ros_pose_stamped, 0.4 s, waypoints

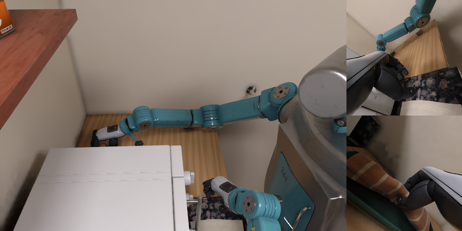R 718 -337 946, 37 -6 -93, 93 0 38, 0, tips 15 39 123, 21 54 124, 4 55 124. L 345 -34 988, 11 -24 -97, -41 87 -26, 35, tips 15 -21 124, 21 -72 125, 4 -71 125. Base. Camera 542 472 1704, -10 -79 -60, -99 13 0
right_pose: {position: {x: 0.7179, y: -0.3367, z: 0.9460}, orientation: {x: 0.698, y: 0.689, z: 0.115, w: 0.155}}
right_gripper: {position: 0.0003}
right_thumb: {thumb_x: 0.0153, thumb_y: 0.0393, thumb_z: 0.1227}
right_index: {index_x: 0.0206, index_y: 0.0539, index_z: 0.1242}
right_middle: {middle_x: 0.0039, middle_y: 0.0552, middle_z: 0.1241}
left_pose: {position: {x: 0.3448, y: -0.0337, z: 0.9883}, orientation: {x: -0.218, y: 0.967, z: -0.129, w: 0.028}}
left_gripper: {position: 0.0352}
left_thumb: {thumb_x: 0.0154, thumb_y: -0.0214, thumb_z: 0.1242}
left_index: {index_x: 0.0211, index_y: -0.0719, index_z: 0.1251}
left_middle: {middle_x: 0.0038, middle_y: -0.0713, middle_z: 0.1252}
base: {forward: 0.0000, left: 0.0000, turn_left: 0.000}

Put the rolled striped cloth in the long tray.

right_pose: {position: {x: 0.7159, y: -0.3365, z: 0.9440}, orientation: {x: 0.702, y: 0.694, z: 0.095, w: 0.129}}
right_gripper: {position: 0.0000}
right_thumb: {thumb_x: 0.0160, thumb_y: 0.0443, thumb_z: 0.1211}
right_index: {index_x: 0.0202, index_y: 0.0509, index_z: 0.1227}
right_middle: {middle_x: 0.0040, middle_y: 0.0542, middle_z: 0.1236}
left_pose: {position: {x: 0.3448, y: -0.0337, z: 0.9892}, orientation: {x: -0.220, y: 0.966, z: -0.129, w: 0.029}}
left_gripper: {position: 0.0355}
left_thumb: {thumb_x: 0.0155, thumb_y: -0.0209, thumb_z: 0.1245}
left_index: {index_x: 0.0212, index_y: -0.0718, index_z: 0.1253}
left_middle: {middle_x: 0.0038, middle_y: -0.0717, middle_z: 0.1253}
